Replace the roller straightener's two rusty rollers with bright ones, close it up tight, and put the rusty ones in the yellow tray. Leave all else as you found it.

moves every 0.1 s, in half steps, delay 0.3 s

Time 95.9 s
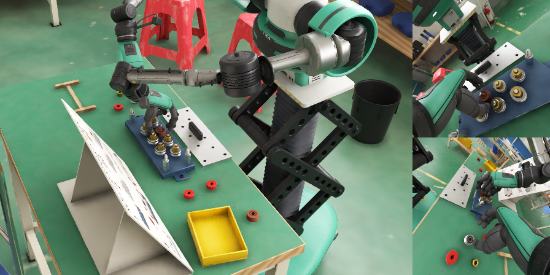C539 R461750626500600499534499406036t515522625i524572625m506573625r490540566l478539559e493684717 L483756579500600500412500453041t515482624i524425626m507425625r490460566l479461560e534685545

hold
hold
R497520499t500496499i500504500m500504500
R494540496
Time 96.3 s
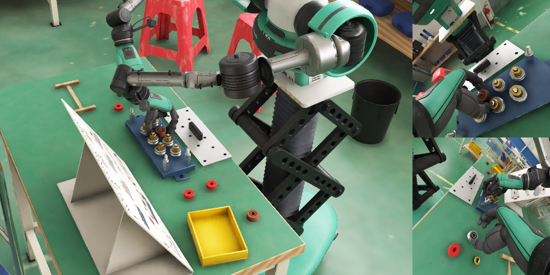C539 R461752627500600500539500408036t515522625i524572625m506573625r490540566l478539559e492685716 L483757579500600500412500453041t515482624i524425626m507425625r490460566l479461560e534685545

R497548497t500496500
R500542500
R502524499
R499508498
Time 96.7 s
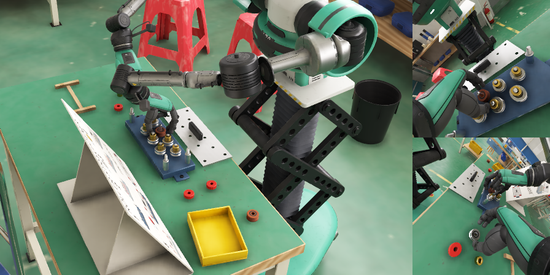C539 R460759626501600500539500408043t515518624i524576625m506576625r490540566l478539559e491687714 L483757579500600500412500453041t515482624i524425626m507425625r490460566l479461560e534685545

R499500498e497492497
hold
Rt500501500
hold
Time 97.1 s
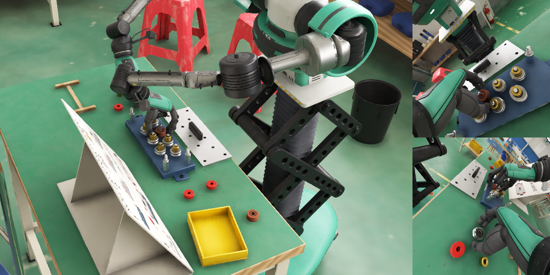C539 R460762626500600500539500408045t515517625i524576625m506577625r490540566l478539559e491688713 L483756579500600500412500453041t515482624i524425626m507425625r490460566l479461560e534685545

Rt500504500i500498500m500497500 Lt500497500i500503500m500503500
Rt500506500i500496500m500495500 Lt500495500i500506500m500505500
R501500502i500496500 L499498498m500505500
R498500501t500505500i500496500m500495500 L499498496t500496500i500506500m500505500
Rt500505500i500496500m500495500 Lt500496500i500506500m500505500
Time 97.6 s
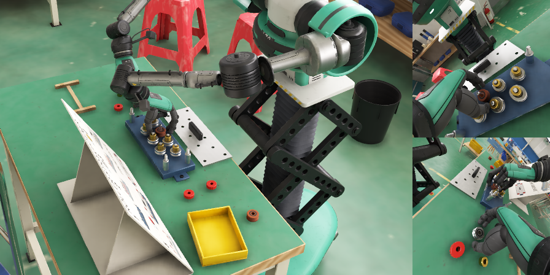C539 R460762626500600500539500408042t515518625i524575625m506575625r490540566l478539559e491687713 L483757579500600500412500453038t515480624i524427626m507427625r490460566l479461560e534685545

Rt500505500i500496500m500495500 Lt500496500i500506500m500505500
R502502499t500505499i500496500m500495500 L500498500t500495500i500506500m500505500
Rt500506499i500496500m500495500 Lt500499499i500502499m500501499
Ri500496500m500495500 Lt500494499i499503499m499502499r500500499l500500499
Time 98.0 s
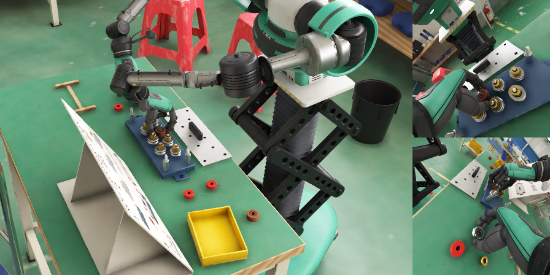C539 R460762626500600500539500408031t515523625i524570625m506569625r490540566l478539559e491687713 L483756578500600500412500453026t515475625i524434626m507433625r490460566l479461560e534685545

Rt500499500i500496500m501500500 Lt500489497i499505498m499504498r500500497l501500497
Rt500502500i499500500m500499500 Lt501487497i499506498m500505498
Rt501507499i500499500m500497499r500500499l501500499 Lt501489497r500500497l501499497
Rt501512497i499497499m500495498r500500497l501500497 Lt501489497i499507498m500506498r500500497l501499497
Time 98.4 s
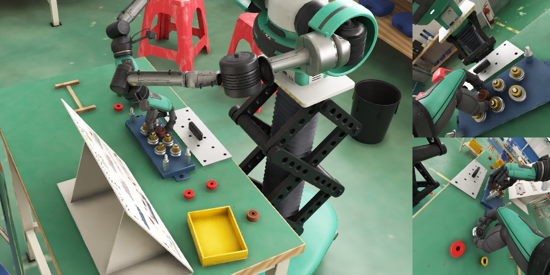C539 R460762626500600500539500408025t515526624i524566625m506564626r490540566l478539559e491687713 L483756578500600500412500453025t515475624i524436626m506434625r490460565l478461559e534685545

Rt501512497i500496499m500495498 L500498500r500500497
R500498500500498500500t501512497i499494498m500494498r500500497l501500497 L500496500r500500497l500500498
R500488500500488500500r500500497l501500498 L500488500r500500497l500500498
R499474498500476500500l500500498 L500476500
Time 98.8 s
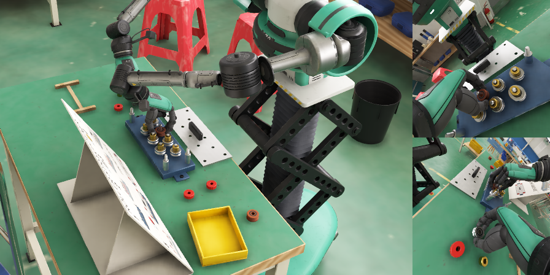C539 R460762626500600500539500408023t515527624i523566625m506564625r490540564l479539558e491687713 L483756578500600500412500453023t515474624i524436625m507435625r490460561l479460555e534685545

R501466497500470500500r500500497l500500498 L500456500r500499498l500499498
R501462497500468500500 L500438500
R502464495500470500500r499501497l500501498 L503434497500496500500e505462481
R503466490500470500500 L509440490500488500500t502489498r499499499l500499499
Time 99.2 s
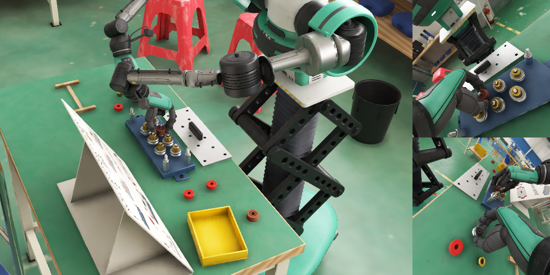C539 R460759626500600500550500413022t515527624i523566625m507563625r491540561l479539555e489687711 L483753578500600500412500453023t515474624i524436625m506435625r491460558l479460553e534683543

R506470487500470500500 L517458478500478500500
R508468482500468500500r500501498l500501499 L525476469502468499500
R508466477500468500500 L529490465502462499500r500499499
R511464472502470499500 L529496465502462499500e546490437
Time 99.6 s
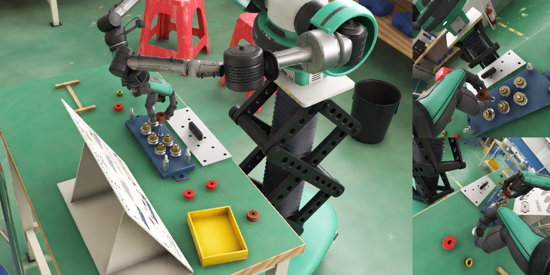C539 R460751625500600500568500427022t515527624i523566625m507563625r490541558l479540553e486687706 L484740577500600500415499448023t515474624i524436625m506435625r490459557l478459551e537676536

R512466470502470499500 L529498465500462500500
R515470466500470500500t500512497i500495499r500502499l500501499 L529498465500462500500
R519474465500470500500 L531500464502462499500
R520474462500468500500e482490453 L531500463502462499500
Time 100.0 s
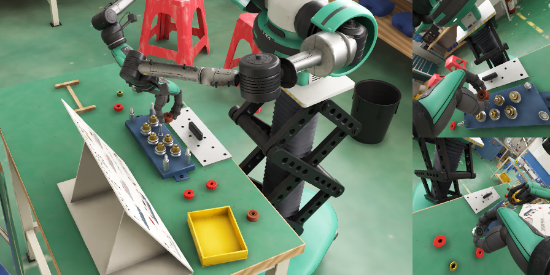C539 R462744620500600500583500445022t515527624i523566625m507563625r490542556l478541552e482686699 L490738570500600500432500427023t516474624i524436625m506435625r490458556l478459551e547674523

R521480460500468500500 L529500463500462500500
R523486459500470500500 L527500464500462500500
R523494459500470500500 L527498464502462499500e559490464
R522498457500470500500 L529496465501462497500
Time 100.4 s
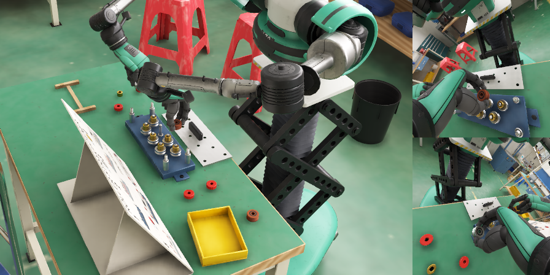C539 R466739612500600500594500466022t515527624i524566625m507563625r490543555l478542551e479685689 L497738562500600500455500410023t516474624i524436625m506435625r490458556l478459551e559674512

R522500457500468500500 L529496465500462500500
R524500456501468502500 L531500464500462500500
R521498455501470502500 L532498466500462500500
R521498455500470500500 L530498467500462500500
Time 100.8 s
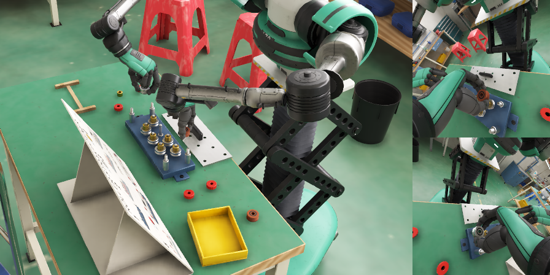C539 R471738603500600500599500487022t515527624i524566625m507563625r490543555l478542551e477685676 L502738555500600500482500402023t516474624i524436625m506435625r490458556l478459551e573672505

R521498455500470500500 L528498468500462500500
R523498455500468500500e505492434 L526498467500464500500
R522500457500468500500 L526500467500464500500e561494492
R522500457500470500500 L527504464500462500500
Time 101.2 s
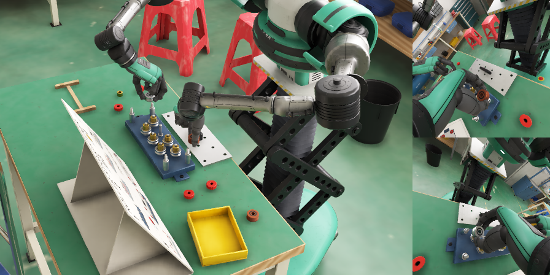C539 R475738593500600500599500511022t515527624i524566625m507563625r490543555l478542551e477686663 L509738547500600500511500401023t516474624i524436625m506435625r490458556l478459551e588672500

R522502457501470502500 L528506466500462500500
R520504458499470503500 L528508468500462500500
R516520470498476501500 L529512470500462500500
R510536481500486500500 L528514468500462500500
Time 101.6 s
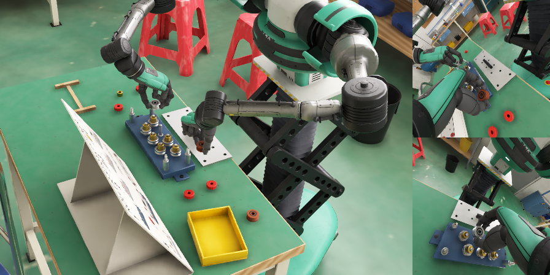C539 R480738584500600500594499533022t515527624i524566625m507563625r490543555l478542551e479685649 L514738540500600500538500408023t516474624i524437625m506435625r490458556l478459551e602672499

R505538492500494500500 L528516466500462500500t500488497i499506499r500499499
R501530497t501511498m499494498e505506492 L527516464500462500500
R501514502 L527516464500462500500
L528516466500462500500
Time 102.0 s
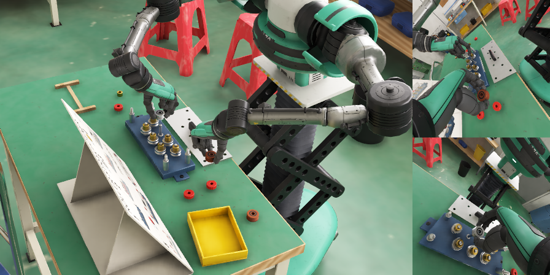C539 R483744578500600500588500547022t515527624i524566625m507563625r490543555l478542551e482688642 L520741533500600500563500422023t516474624i524437625m506435625r490458556l478459551e615675500

L526518467499462498500
R500500500 L523518470499464498500
L520520473498464501500
L519520478498462501500
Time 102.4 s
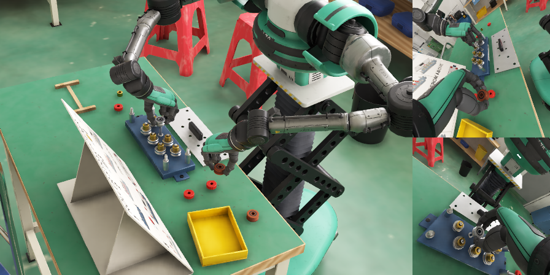C539 R483746578500600500588500547022t515527624i524566625m506563625r490543555l478542551e482688642 L526745525500600501582500443022t515474624i524437626m506435625r490457556l478459551e626677503

L514522482500462500500
R501498502 L510526488500462500500
L506528493500462500500
L504530499500462500500
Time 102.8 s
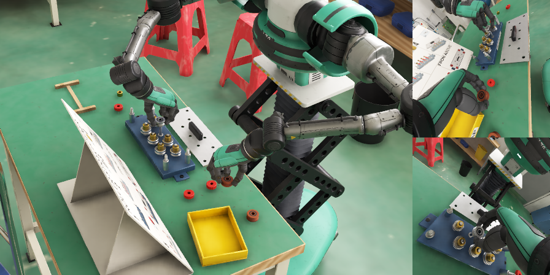C539 R483747578500600500588500547022t515527624i524566625m506563625r490543555l478542551e482688642 L530750519500600500595500468022t515474624i524437626m506435625r490457556l478459551e633678506

L502530499498462501500
L500530500498464501500
L500530500500472500500
L502528499500482500500
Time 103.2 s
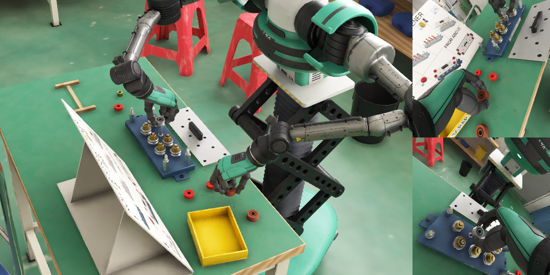C539 R483747578500600500588500547022t515527624i524566625m506563625r490543555l478542551e482688642 L532756518500600500600500495022t515474624i524437626m506435625r490457556l478459551e634678507

L502516499500490500500
Lt502488497i499506498
hold
hold
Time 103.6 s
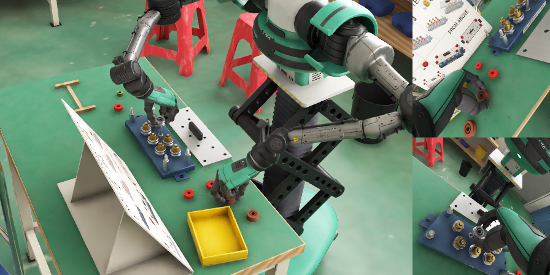C539 R483747578500600500588500547022t515527624i524566625m506563625r490543555l478542551e482688642 L531762518500600500599500513022t514474624i524437625m506435625r490457556l478459551e632679506

R502500499
R504502499
R504502499
R504502499
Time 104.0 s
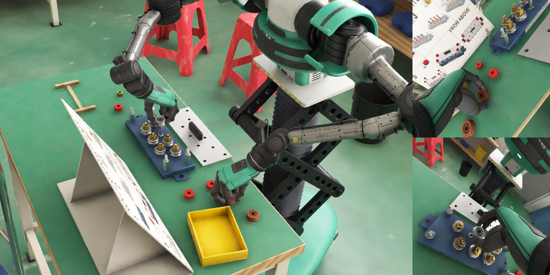C539 R483747578500600500588500547022t515527624i524566625m506563625r490543555l478542551e482688642 L532762518500600500599500514022t514474624i524437625m506435625r490457556l478459551e632679506

R502506499 Lt504488497
R500510500
R500512500
R502512499
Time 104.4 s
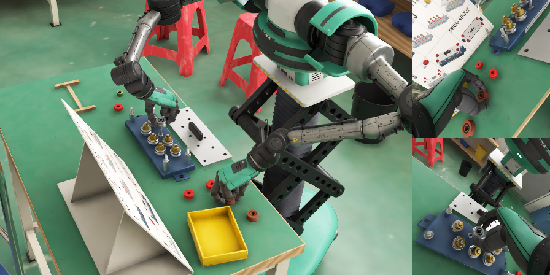C539 R484747578500600500588500547022t515527624i524566625m506563625r490543555l478542551e482688642 L532762518500600500599500514022t514474624i524437625m506435625r490457556l478459551e632679506

hold
hold
hold
R500512500
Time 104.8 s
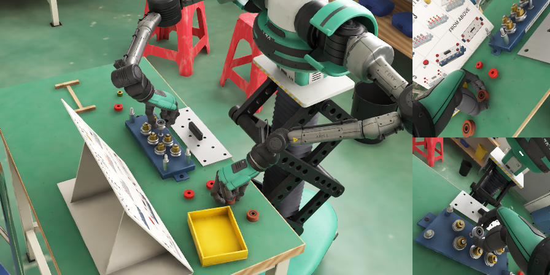C539 R484750578500600500588500547022t515527625i524565625m506562625r490543555l478542551e482689641 L531762518500600500599500514022t515474624i524437625m506435625r490457556l478459551e632679506

R500524500
R500528500
R500526500
R500518500
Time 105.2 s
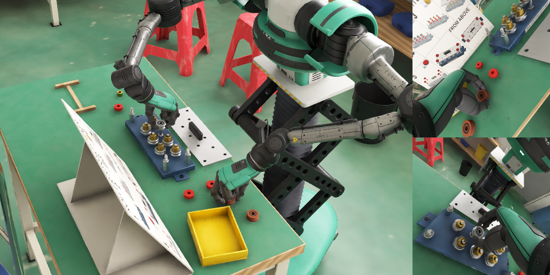C539 R484751578500600500588500547022t516527625i524565625m506562625r490543555l478542551e483691641 L532762518500600500599500514022t515474624i524437625m506435625r490457556l478459551e632679506

R500510500
R500504500
hold
hold
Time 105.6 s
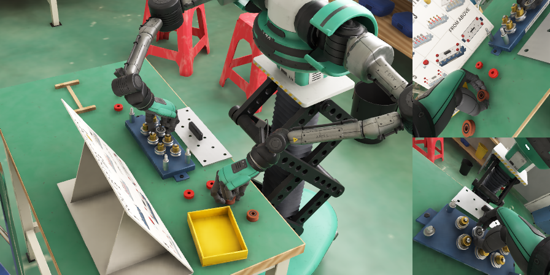C539 R484756578500600500588500547022t516527625i524565625m506562625r490543555l478542551e484692640 L532762518500600500599500514022t515474624i524437625m506435625r490457556l478459551e632679506

Rt500506498i499497499m500498499 Lt501494499i499503499m500503499
Rt500499500i500499500m500499500 Lt499500500i500500501m500501500
Ri500501500m500501500 Lt500501500i500499500m500499500
Rt500499500i500502500m500502500 Lt500502500i500498500m500498500
Rt500498500i500503500m500503500 Lt500501500i500497500m500497500
R498500501500498500500t500497500i500503500m500503500 Lt500503500i500496500m500497500
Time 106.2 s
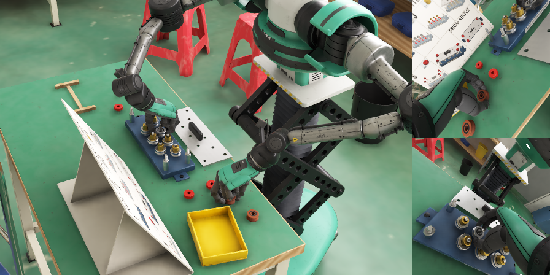C539 R484756578500600500588500547024t515525625i524566625m506563625r490543555l478542551e484693640 L532762518500600500599500514024t515475624i524437626m506435625r490457556l478459551e632679506

Rt500493500i500508500m500510500r500498504l500498503 L500502500t500509500i500488500m500491500r500502504l500500502
R500494500t500495500i500506500l500499503 L500500500500498500500t500510500i500486500m500490500l500501503
R502472499r500498507l501498506 L500488500t501509500i500487500m500490500r500502507l501502506
R502446499r500500504l501500504 L501474502500500500500t500503500m500496500
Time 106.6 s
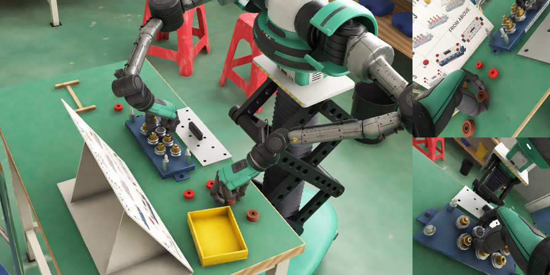C539 R484757578500600500588500548032t515522625i524570625m506568625r490543556l478542551e484693640 L532762518500600500599500514030t515477624i523432625m506431625r490458556l478459551e632679506

R501428502500502500500r500500504l500500503e489464511 L499460503t500498500i500501500m500501500r500501504l500500503
R499424509500506500500l500500502e486462518 L497452503t500496500i500504500m500503500r500500502l500500502
R487440527500518500500m501501500r500500502e480474542 L491450510i500505500r500500502l500500502
R475464542502530499500r500500502e478490560 L484452519r500500502
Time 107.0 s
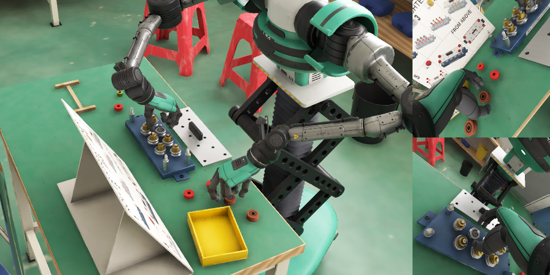C539 R484747578500600500588500547041t515519625i524574625m506574625r490541563l478540557e482688642 L531757518500600500599500515048t515485624i523420625m506422625r490460563l479460557e634678507

R469486546501538497500l501500501e481498567 L477454528m500501500
R466498545499540498500r500499501 L475460531
R466502545500540500500r500499501l500499501 L480470527
R469500546500538500500l500499501 L488482520
